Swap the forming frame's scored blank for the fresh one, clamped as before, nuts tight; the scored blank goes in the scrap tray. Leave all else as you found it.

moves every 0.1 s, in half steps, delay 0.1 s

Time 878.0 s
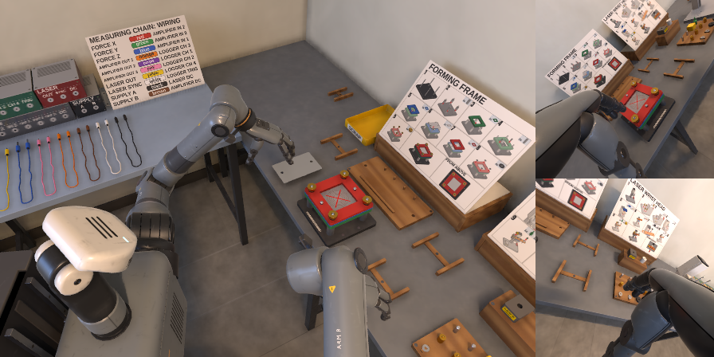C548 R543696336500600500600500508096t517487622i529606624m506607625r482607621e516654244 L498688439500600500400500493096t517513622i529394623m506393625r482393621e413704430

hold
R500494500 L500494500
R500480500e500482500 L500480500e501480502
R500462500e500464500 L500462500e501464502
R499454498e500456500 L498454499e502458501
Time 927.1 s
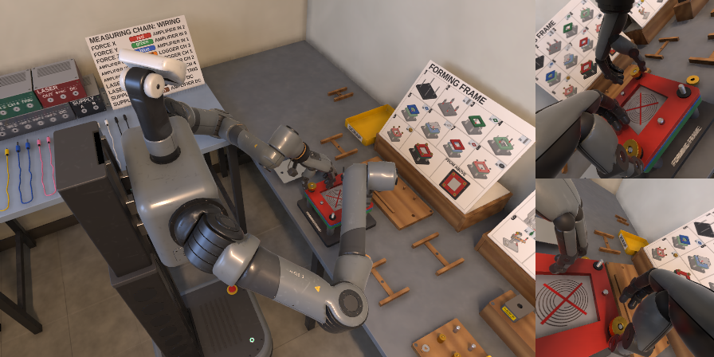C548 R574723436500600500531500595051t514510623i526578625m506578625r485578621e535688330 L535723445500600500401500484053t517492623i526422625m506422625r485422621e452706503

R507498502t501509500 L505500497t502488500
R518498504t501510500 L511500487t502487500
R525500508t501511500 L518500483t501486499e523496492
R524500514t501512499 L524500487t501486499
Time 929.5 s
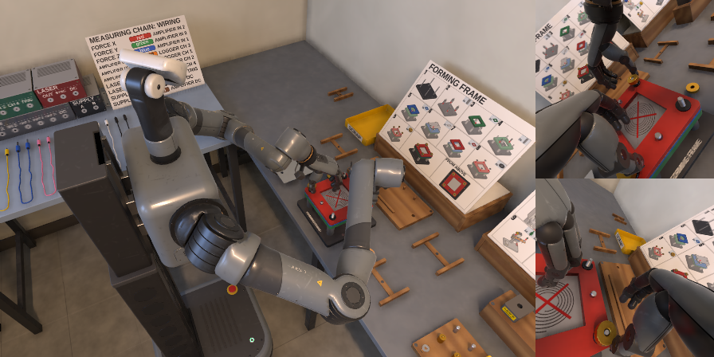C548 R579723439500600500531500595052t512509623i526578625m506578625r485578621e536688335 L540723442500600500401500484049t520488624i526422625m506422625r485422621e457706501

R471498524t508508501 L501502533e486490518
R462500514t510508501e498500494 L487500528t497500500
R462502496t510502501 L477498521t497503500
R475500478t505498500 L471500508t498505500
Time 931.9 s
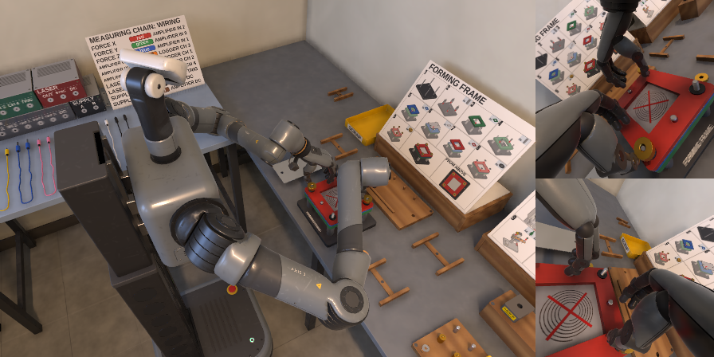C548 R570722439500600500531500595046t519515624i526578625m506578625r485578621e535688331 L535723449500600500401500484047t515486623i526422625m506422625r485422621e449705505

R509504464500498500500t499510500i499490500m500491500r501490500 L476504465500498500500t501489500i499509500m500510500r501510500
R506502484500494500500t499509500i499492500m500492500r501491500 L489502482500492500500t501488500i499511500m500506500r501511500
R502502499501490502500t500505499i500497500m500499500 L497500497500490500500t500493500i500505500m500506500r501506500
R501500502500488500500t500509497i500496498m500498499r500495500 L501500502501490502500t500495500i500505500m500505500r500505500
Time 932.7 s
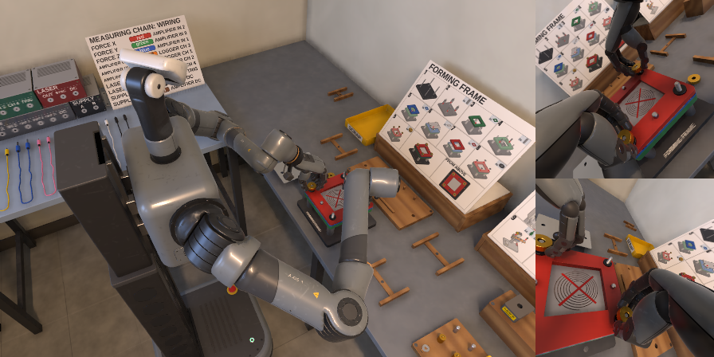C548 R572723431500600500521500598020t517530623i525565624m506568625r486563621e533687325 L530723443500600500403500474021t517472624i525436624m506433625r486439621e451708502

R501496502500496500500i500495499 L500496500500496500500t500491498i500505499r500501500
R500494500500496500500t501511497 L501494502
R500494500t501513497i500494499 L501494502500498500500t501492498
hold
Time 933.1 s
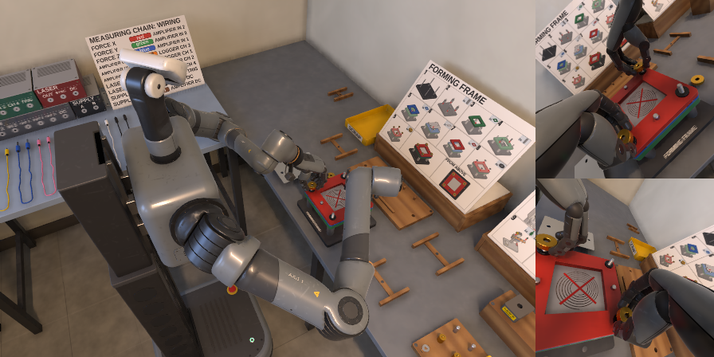C548 R572722432500600500517500598019t517530623i525564624m506567625r486562621e534686325 L530723443500600500404500471020t517471623i525437625m506433625r486440621e452708501

Rt501514496i499493498m500494498r500499500
hold
hold
R499478498 L499476502
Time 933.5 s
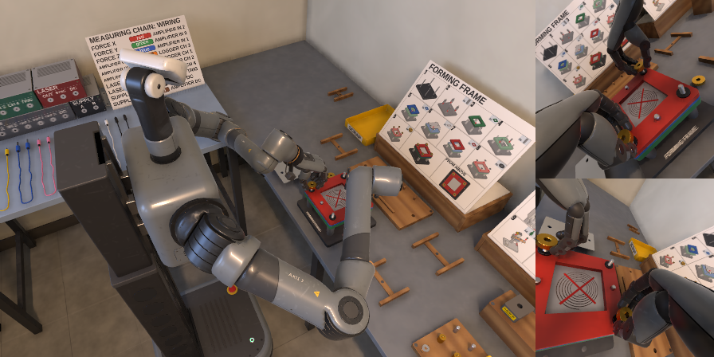C548 R572722432500600500517500599019t517530623i525564624m506567625r486561621e534686325 L530722443500600500404500471020t517471623i525437624m506433625r486440621e452708501

R504460493 L501456510
R521462472 L501462541t500489497i500506498
R539478446 L503478572t500491498i500505499
R549502429 L503498595
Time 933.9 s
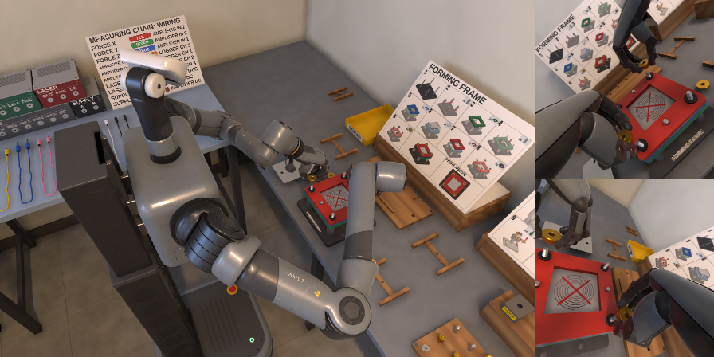C548 R574716429500600500517499599019t517530623i525564624m506568625r486561621e534683324 L530716447500600500404500471019t517471623i525437624m506433625r486440621e453707503

R551526428500502500500 L504518598t501489497i500505498m500505498e430482540
R535560451500508500500 L502554570500506500500t501488497i500506498
R517590477498512501500 L500588539500512500500t502486496i499507498m500506498
R502604493498514501500 L500606515500514500500
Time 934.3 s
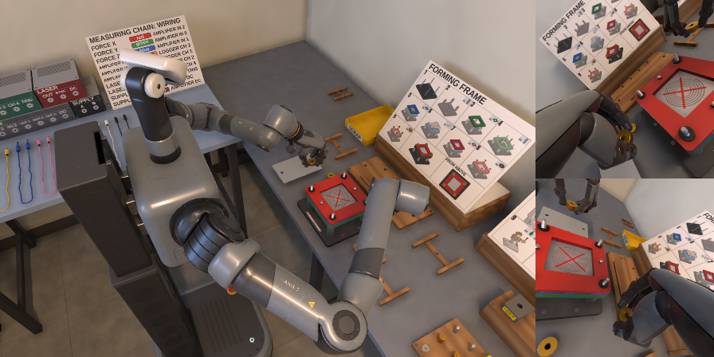C548 R584722415500600501520499598019t517530623i525564624m506568625r486561621e531683317 L531721466500600500404500472019t517471623i525437624m506433625r486440621e439704510

R499600498500514500500e485534500 L499606504502514499500t502486496i499508498m500507498r500501500
R498582501500510500500 L498588499502512499500
R498562501499508498500 L498570499500508500500
R498542501 L499548498
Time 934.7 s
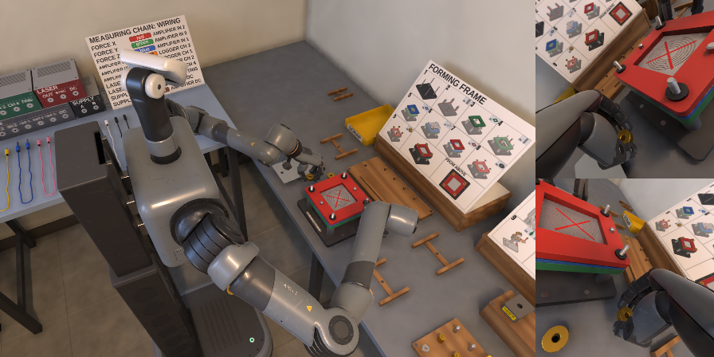C548 R584743414499600500529500596019t517530623i525564624m506568625r486561621e528690317 L531742468500600500402500482019t517471623i525437624m506433625r486441621e430707509

R498526501t501510498i500495499m500495499 L499528498t501489497i500506498m500505498
R499512498502496499500t500503499i500498499m500498499 L499512498500496500500t500496499i500502499m500502499
R499504498502490499500t500499500i500501500m500501500r500501500 L500504500500492500500t500501500i500499500m500499500r500499500
Rt500499500i500501500r500502500 Lt500501500i500499500m500499500r500498500
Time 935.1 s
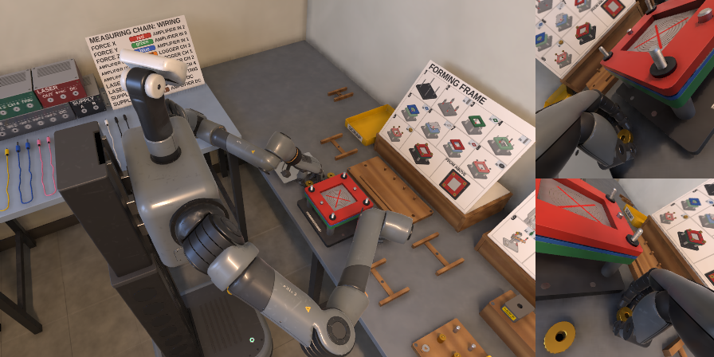C548 R584749414500600500530499596020t517530623i525564624m506568625r486561621e527693318 L531749468500600500402500482019t517471623i525437624m506433625r486441621e428709507

Rt500498500i500502500m500502500r500503500 L500502500500498500500t500502500i500498500m500498500r500497500
Rt500497500i500502500m500503500r500503500 Lt500502500i500497500m500497500r500497500
Rt500492500i501506500m500506500r499507500 Lt500506500i501492500m500494500r499493500
Rt500488500i501508500m500509500r499511500 Lt500511500i501488500m500491500r499490500
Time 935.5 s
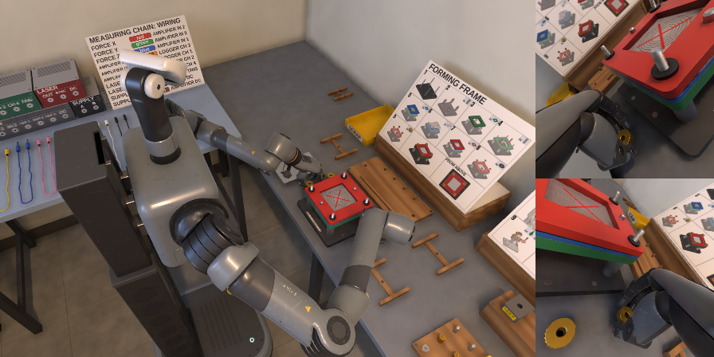C548 R584749414501600501526499596023t517529623i525567624m506570625r486563621e527693318 L531749468500600500402500480023t517473623i525435624m506431625r486438621e428710507

Rt500488501i501508501m500508500r499510500 Lt500512500i501489500m500491499r499489500
Rt499490501m500506500 Lt500509500i501492500r499492500
R500498500 L500498500500502500500t500506500m500498500
R499480498499494498500i500502500m500497500 L500476500501516498500t500499500
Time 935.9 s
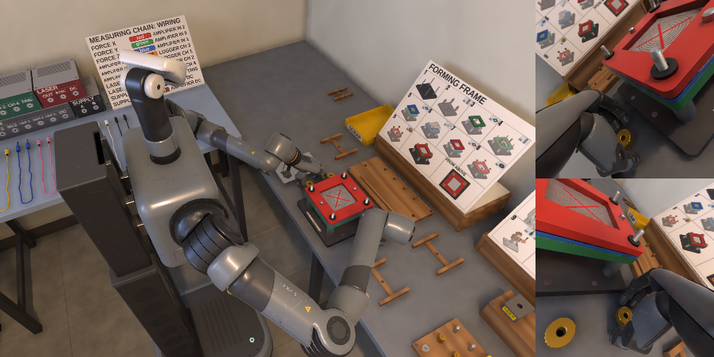C548 R584749414501600501526499596043t517517624i526575625m506579624r485575621e527693318 L531749468500600500402500480046t517484623i526423624m506421624r485426621e428710507

R499454498501486496500t500502500i500500499m500500501 L500450500505530497500t501489499i500504500m500502500
R498426501502478493500t501510499i500496499m500499500 L499428498507544496500t501482498i499509499m500504499e501442541
R496408501502474491500t500504500i500499500m500498500 L499414498509554494500t500499500i500501500m500502500
R496404499501472489500t500504499i500498500m500497499 L499408498509556494500t500503501i500500501
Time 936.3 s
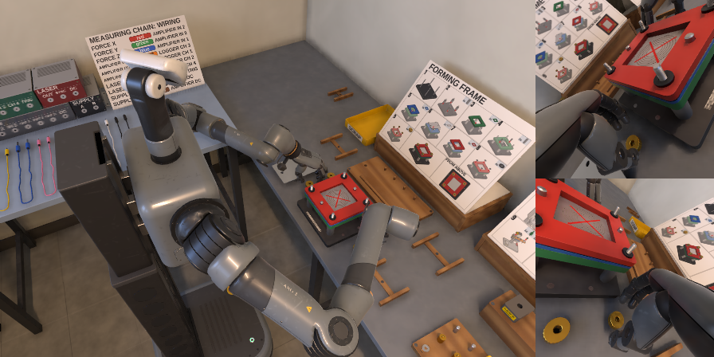C548 R584740414504600502517498599043t517517624i526575624m506579625r485575621e528689316 L531740468503600503400503501035t517476622i526425624m506423624r485425621e428703512

R492412500504472491500t500505499i500497500m500496499 L499412496507556494500t500510502i500497501r500498500
R483432505504474491500t500503500i500499500m500498500r500501500 L503432489507554494500t500506501
R473452509502474491500t500497500i500503500m500501500r500502500 L507450481507552494500t500505500i500498500m500499500r500498500
R462474512502472491500t500487501i501511501m500509501r499508500 L510468477509552494500t500508500i501493500m500493500r499493500
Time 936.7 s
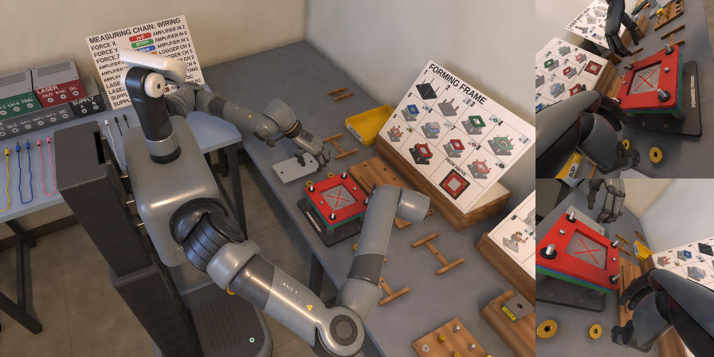C548 R582721415511599505496495600034t517523623i526572624m506575624r485575621e530681314 L531722467510599507409507542042t517482624i526424625m506423624r485423621e429688520

R456488514504470491500t500495500i500503500m500501500r500501500 L512482476509554494500t500502500i500498500m500498500r500498500
R460496513504474491500t500493500i500505500m500504500r500504500 L510492475507550494500t500505500i501494500m500495500r500495500
R468498511502480493500t500491500i501508500m500508500r499508500 L510496475507544494500t500509500i501491500m500491500r499491500
R481500507t500489500i501511500m500511500r499510500 L506500484503526497500
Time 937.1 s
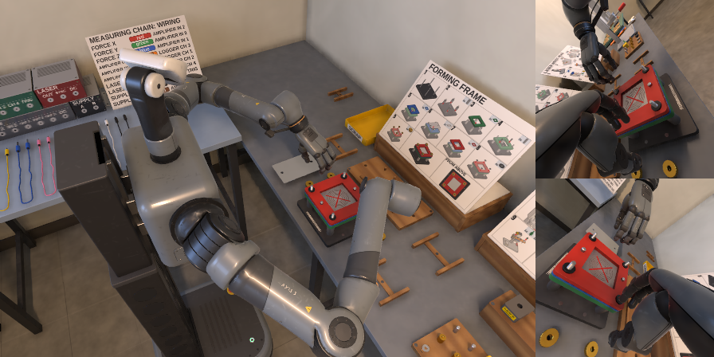C548 R574717418517598510475494597048t517515623i526579625m506579625r484580621e529681313 L534718461519598508433507574052t517487624i527419625m506419624r484419621e434683522

hold
hold
hold
Li500499500
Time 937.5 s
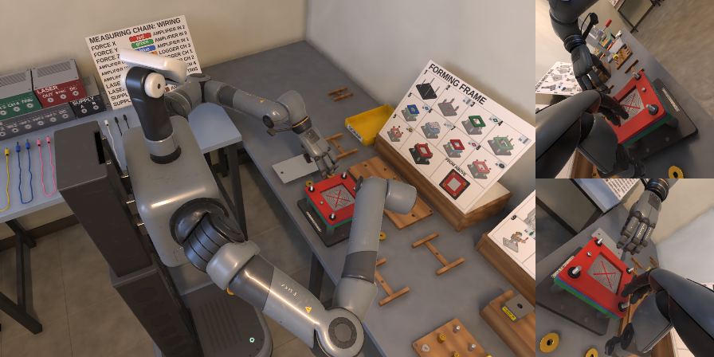C548 R571717419518598511471494596069t517504623i527589625m506590625r484589621e529681313 L535718459521598507442507581069t517496624i527411625m506410624r484410621e436682522

Lt500502500i500497500m500505499r500501500
Lt500507500i501492500m500521492r501517496
Lt500512499i501488499m500541471r503540480
Lt500514498i501488499m500537457r503545457
Lm500520463r502528454
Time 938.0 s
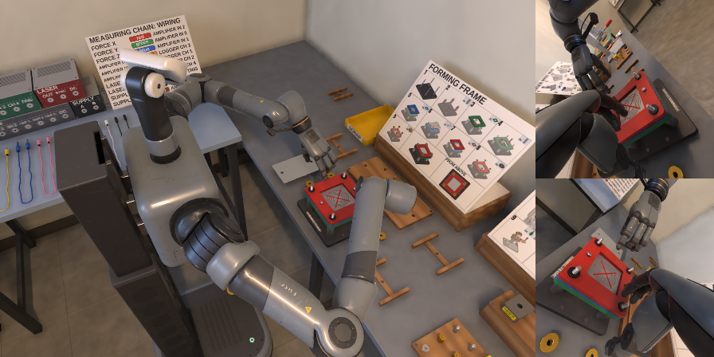C548 R571717419518598511471494596069t517504623i527589625m506590625r484589621e529681313 L535718459521598507442507581068t517503624i528402625m506436613r485432615e436682522

Lr500509472
Lm500501494r500502491
Lm500501498r500500495
hold
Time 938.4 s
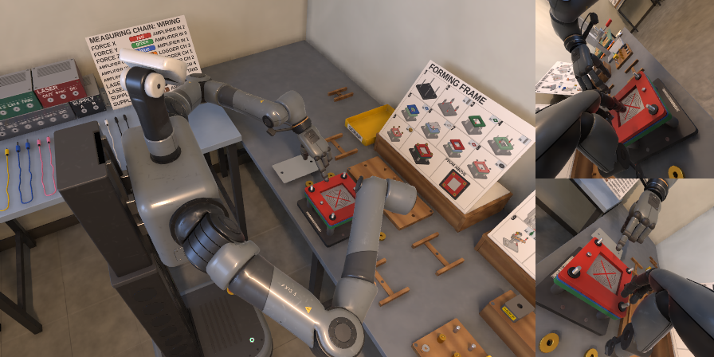C548 R571717419518598511471494596069t517504623i527589625m506590625r484589621e529681313 L535718459521598507442507581071t517513622i529395624m506456576r487460571e436682522

Lm500500499
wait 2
Rt500499500i500501500m500499500
Rt500495501i501506501m500486497r501492498
Rt500490500i501511500m500463479r503468487
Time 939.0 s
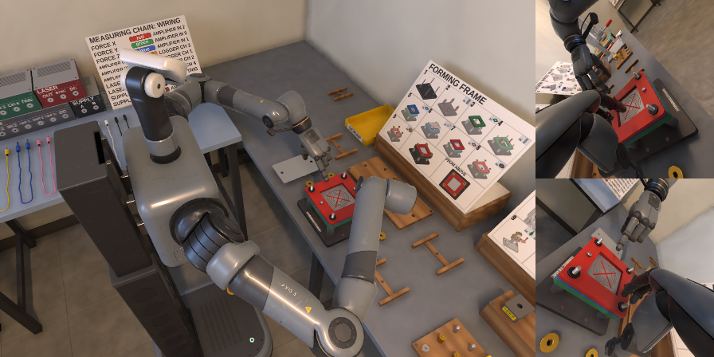C548 R571717419518598511471494596070t517503623i528590625m506589624r484589621e529681313 L535718459521598507442507581071t517513622i529395624m506456575r487460567e436682522

Rt500487499i501512499m500460462r503454464
Rt500489498i501509498m500473459r502464452
Rm500490473r501485466
Rr500497485
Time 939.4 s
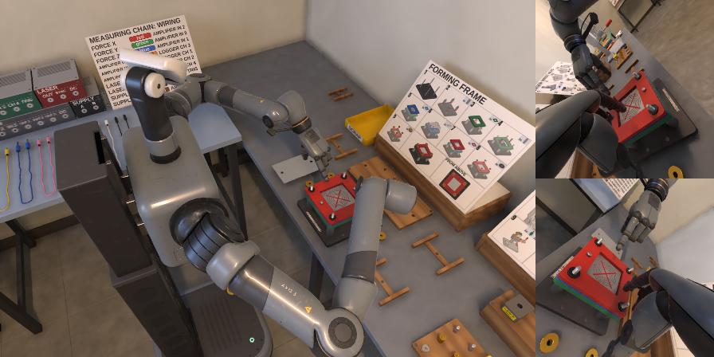C548 R571717419518598511471494596069t516489622i529604624m506545582r487540578e529681313 L535718459521598507442507581071t517513622i529395624m506456575r487460567e436682522

Rm500500496r500499494
Rr500500495
hold
hold
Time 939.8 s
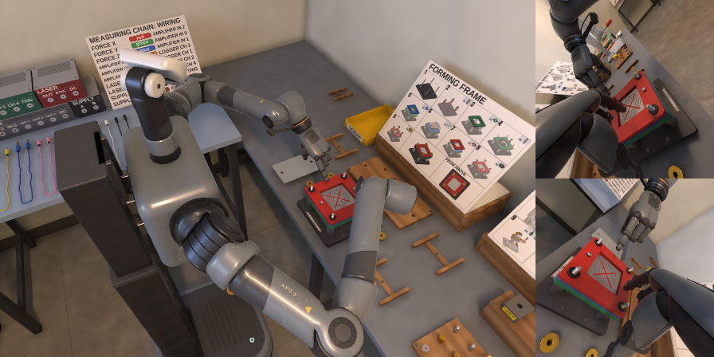C548 R571717419518598511471494596071t516487622i529605623m506544575r487540567e529681313 L535718459521598507442507581071t517513622i529395624m506456575r487460567e436682522

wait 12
R494510510t500504502i499491502 L505510488t500489502i499509501
R489518522t500507502i499488502 L511518478t500486502i499512501
R486522526t501511501i499486500 L516522473t500485498i499514498
R486522526t500512501i499494500 L515522471t500495500i500503501
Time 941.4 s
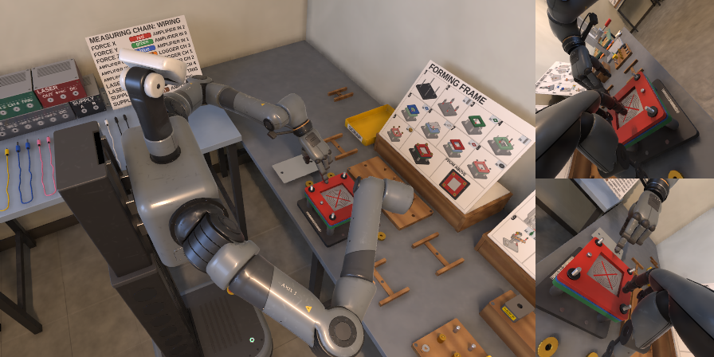C548 R570719421518598511471494596063t517491623i528597625m506544575r487540567e530683315 L536719457521598507442507581057t517504624i528404625m506456575r487460567e438684521

R486520526t500511496i499493494 L513522472t500487500i499512501m500500498r500500498
R488522524t500511490i500492490 L510524477t500497497i500506493m500500501r500500499
R489528520t500511488i499493492 L507530481t500496492i499509487m500500501
R492532515t500506499i500496500m500500499r500500499 L507534486i500500492m500500501r500500501
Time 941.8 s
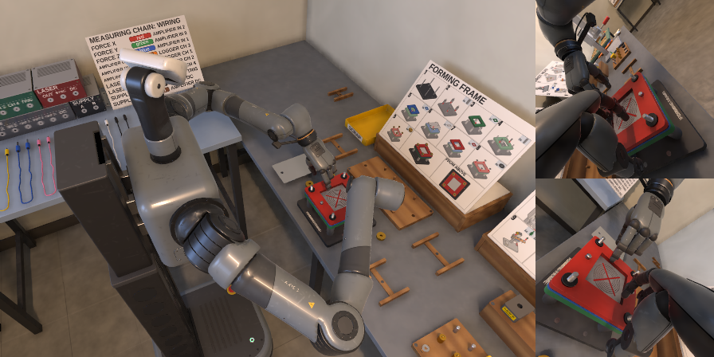C548 R567724426518598511471494596040t517507620i527584619m506544575r487540567e530686318 L539725451520598507442507581037t517491623i527417624m506456574r487460566e443689518

R496532507t500499499i500499497m500499500r500501500 L504532491t500498493i500502493
R497530503t500503493i500495492 L501526498t500494491i500504494
R499524498t500508491i499491492r500500501 L498518501t500489493i499510495
R499518498t500509494i499489496 L498514501t500489495i499511498
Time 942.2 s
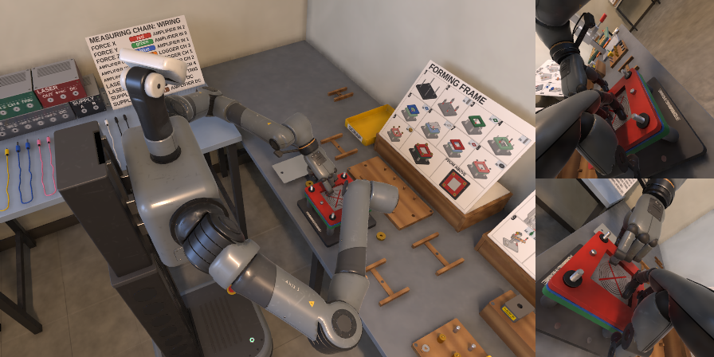C548 R566730429518598512471494596032t517513613i527580613m506543575r487541567e530689320 L540731449521598507442507581033t517488612i527421611m506456575r487460567e444692516

R501512498t500509498i499489500m500501500 Lt500490498i499512500
Rt500508500i500498501 Lt500491500i499504501
Rt500502499i500500499m500500498r500500499 Lt501498500i500501500
Rt501507498i500495498m500500497r500500497 Lt501496498i499506498m500500497r500500497
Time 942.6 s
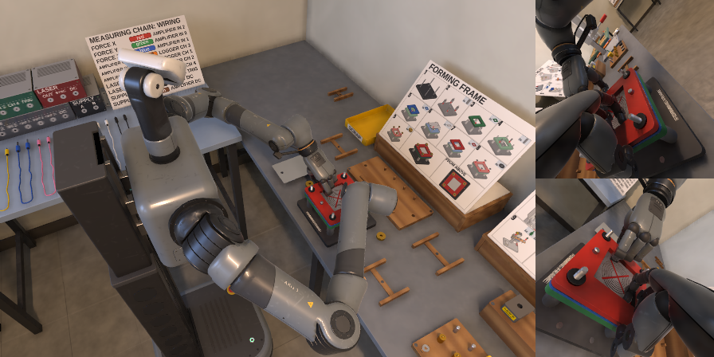C548 R566731429518598512471493596019t517521608i526569608m506544575r487540567e530689320 L540732448521598506442508581018t517478608i526431609m506456575r487460567e443693516

Rt501511496i499490496m500500497 Lt501491496i499511495
Rm500500497r500500497 Lt501490497i499512496m500500497r500500497
R502506499t502514496i499488496m500500497r500500497 Lt502487496i499514496m500500497r500500497
R502498499m500500497r500500497 L501498502m500500497r500500497
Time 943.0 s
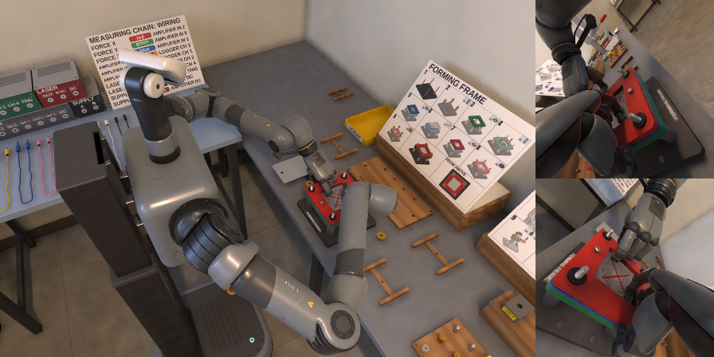C548 R566732429518598512471494596018t517522607i526569607m506544571r487541564e530690320 L540732449521598506442507581018t517478607i526431607m506456572r487460564e443693516

R502488499m500500497r500500497 L501488502m500500497r500500497
R502478499m500500497r500500497 L501478504m500500497r500500497
R500468500 L501468502
R500458500i499487495m500500497r500501498 L501456502m500500497r500499498
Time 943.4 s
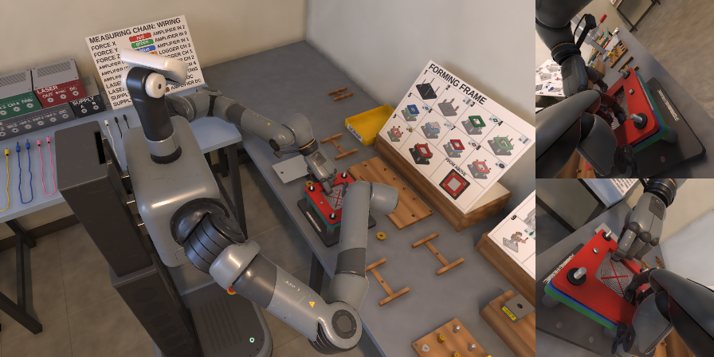C548 R566730429518598511471494596017t517523608i526569608m506544568r487541560e530689320 L540730449520598506442507581017t517477608i526431609m506456568r487460560e444692516

R500454500 L501452502
R500460500 L500460500m500500497r500499498
R500470500m500501498r500501499 L500470500
R500484500500498500500 L500484500t502489497i499512495m500499498r500499499
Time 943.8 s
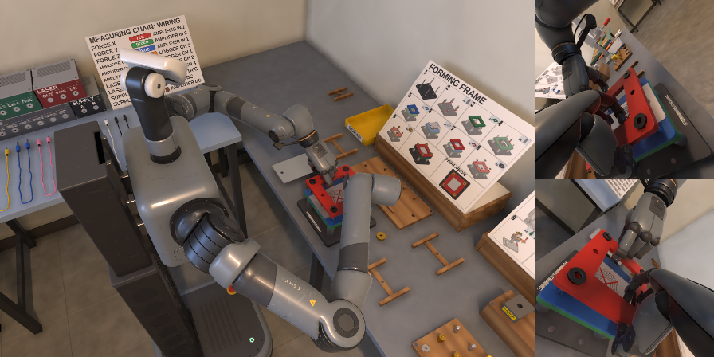C548 R566721429518598512471494596017t517523608i526569608m506544565r487542558e531686320 L540722449521598507442507581017t517477608i526431609m506456565r487459558e445689517

R499492498 L500492500t502488496i499513494
L498496501t501492497i499509496r500499499
L498496501t501491497i499510496
Lt501490497i499512495
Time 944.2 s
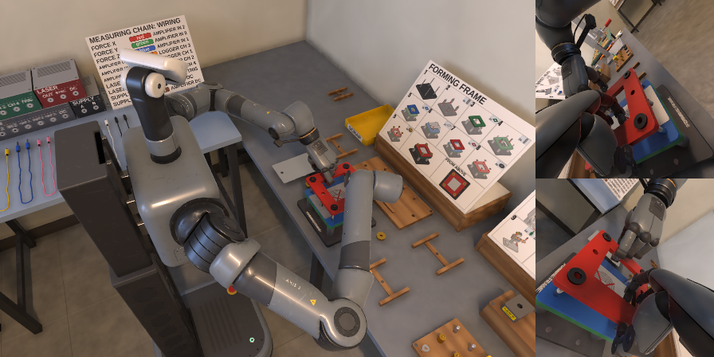C548 R566719429518598512471494595017t517523608i526569608m506545563r486542557e532685320 L540720449521598507442507581018t517477608i526431609m506455563r486458556e445688518

Lt502488496i499513494
R505498488 L503498489t502487496i499514494
R512498468e494486477 L512498468
R524498442e486480462 L524498442
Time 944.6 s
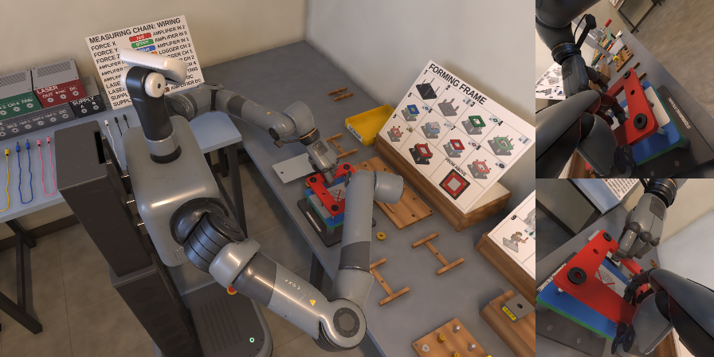C548 R567719427518598512471494595017t517523608i526569608m506545563r486542557e531685319 L541720447521598507442507581018t517477608i526431609m506455563r486457556e446688517

R535498420e479476452 L534498418
R539498405 L539498405
R541498400 L541498400
R541498400 L543496397
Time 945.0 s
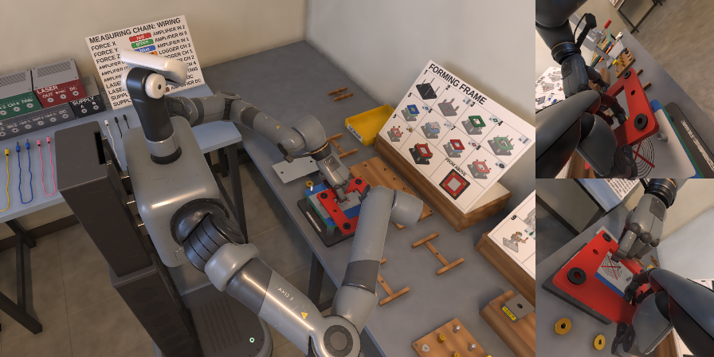C548 R575719409518598512471493595017t517523608i526569608m506545563r486542557e527680309 L548720430520598507442507581018t516477608i526432609m506455563r486457556e460692509

R543498399 L543496397
R543498399 L543496397
R543498397 L544498395
R541502398 L543502397
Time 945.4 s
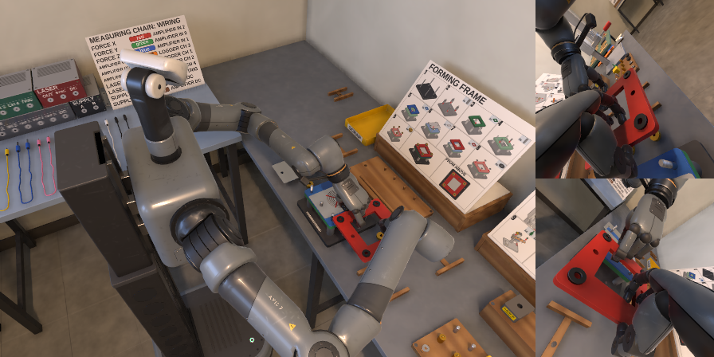C548 R584719387518598512471493595017t517523608i526569608m506545563r486542557e520675300 L558720407520598507442506581018t516477608i526432609m506455563r486457556e477694494

R540510402 L541510400
R534536418e492502494 L534534418
R521570449e496516501 L523570446
R508590475 L510592475
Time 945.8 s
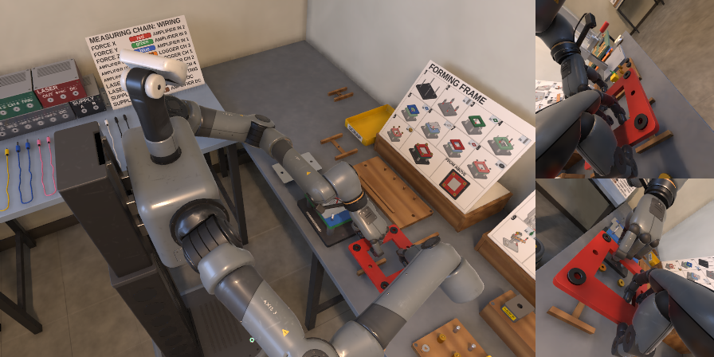C548 R592725367518598513471493595017t517523608i526569608m506545563r486542557e517674297 L566726388520598507442506581018t516477608i526432609m506455563r486457556e488693476

R500588494 L502590493499500498500
R499574502 L499574502
R497558503 L499558502
R498540501 L498542501
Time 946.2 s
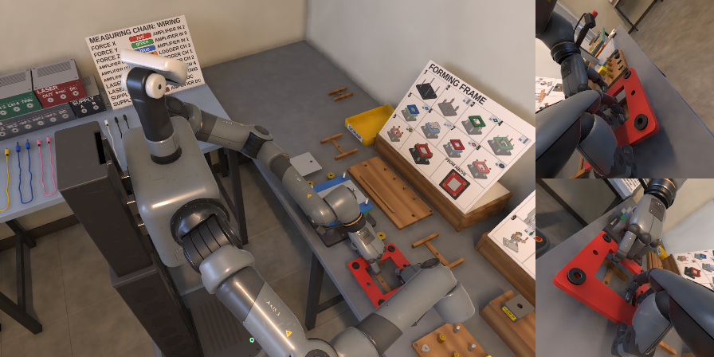C548 R593744365517598512471493595018t517523608i526569609m506545563r486542557e517682299 L567744386520598507442506581018t516478608i526432609m506455563r486457556e486699471

R498528501 L498528501
R497516503 L498516501
R499504502 L498506501
hold
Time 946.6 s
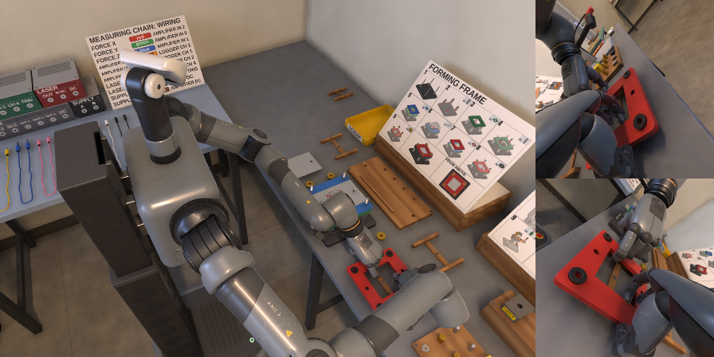C548 R593749365518598512471494595018t517523608i526569608m506545563r486542557e517685301 L567749386521598507442507581018t516477608i526432609m506455563r486457556e484702470

hold
Rt501507498i500493498 Lt502493498i500507497
R498502501t499500500i500499500 Lt501500500i500501500
R498500501t500499500i500501500 L500502500t500501500i500499500
R498494501t500498500i500502500 L500496500t500502500i500499500
R500472500t500498500i500502500 L498482501t500503500i500498500
R502444499t500497500i500502500 L496462501499500498500t500503500i500497500
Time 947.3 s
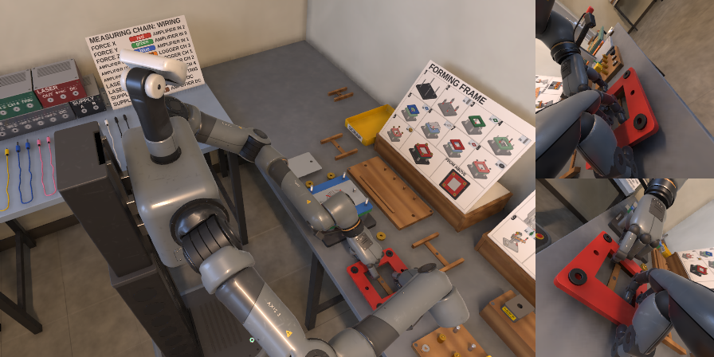C548 R593748365518598512471494595021t517520608i526571609m506545563r486542557e517685300 L567748386520598507442506581021t516479608i526430609m506455563r486457556e484702470

R503418495t501492502i501508502m500499504r500499504e502458485 L485444504498496494500t501508502i501491501m500501504r500501504e498488525
R502400493m500498507r500499505 L472434510497492488500t501506502i501492502m500502507r500503506
R498394501m500499508r500499505 L462428512496490485500t501504501m500502508r500502508
R492402517498500501500t500500499m500500508r500499506 L458428511495488483500m500500506
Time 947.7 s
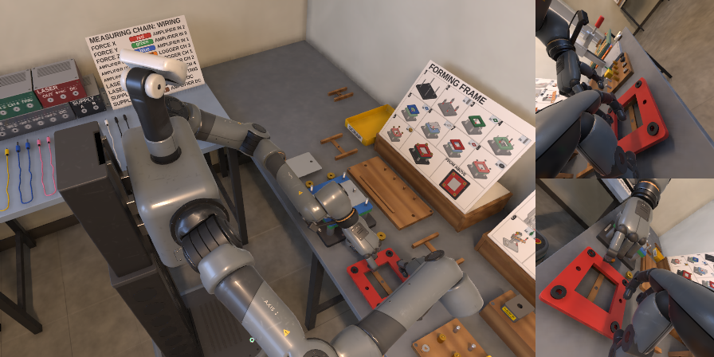C548 R594729364518598512471494595031t517513610i527578610m506543568r487541561e517677297 L563736387526596506439512578031t517487610i527421611m506457568r487460561e484700475

R476432548495498503500t500503499i500498499m500501504 L456430512495488483500m500499505r500500504
R461462579493494506500t500502498i500499498m500501503 L454432514495488483500
R455486593491494506500t500503500i500498499m500500501e522502521 L452440523495486481500r500500502
R452496598493494504500t500506498i499494498m500500498r500500498e529508530 L449448532493482475500
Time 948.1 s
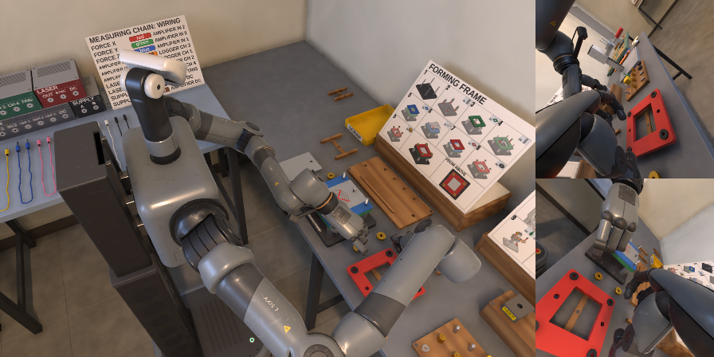C548 R587716376515598508468497595029t517515609i527577609m506544575r487540566e519672298 L553720390539592505435524572032t517487610i527421611m506456574r487460566e478704481

R450500598493494504500t500501500i500499500m500499500r500500501e530512533 L443468544492478469500
R452500598493496504500t500504499i500496499m500500499r500500499 L441486551490474463500
R452498598493496504500t500499500i500502501m500500501r500500501 L439496558489474459500
R452500598495494503500i500500501r500500501 L437502560489474459500
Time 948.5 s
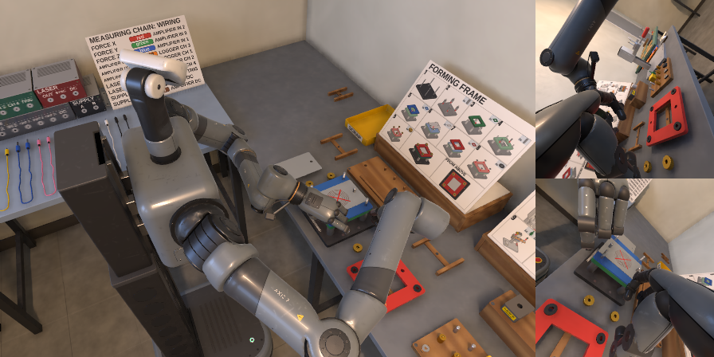C548 R577716398512599502465502594023t517519608i526573608m506544574r487540566e526675305 L542713400559580507432545557032t517487610i527421611m506456575r487460567e464712488

R451500596495494503500t500499500m500500501 L438506562489472459500e382534523
R451500596493496504500 L439506560489472459500e385522520
R451498596493496504500t500503499i500497499r500500499 L441506557489474459500e393510518
R452500598495496503500t500502500i500498500r500499500 L441508559489474459500e408498519
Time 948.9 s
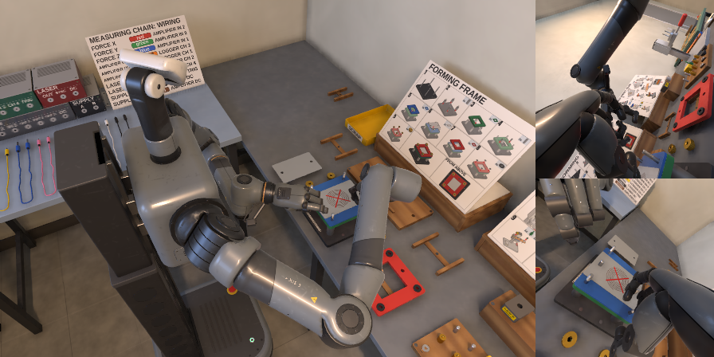C548 R566716419509600497461506592024t517518608i526574609m506544575r487540567e533679319 L530713415578560515439570538032t517487610i527421611m506456575r487460567e439720493

R454500597495496503500t500503499i500497499r500500499 L447514556490474461500e429494515
R453502595493494504500t500501500i500499500r500500501 L455524547490472461500t500497498i500503498e451498503
R457508588495494503500i500498500r500501500 L467536532490472461500t501497500i500502500
R462516576497496503500t500503500i500496499m500500498r500500498 L480546518490476461500t501494499i500506498m500500498r500500497
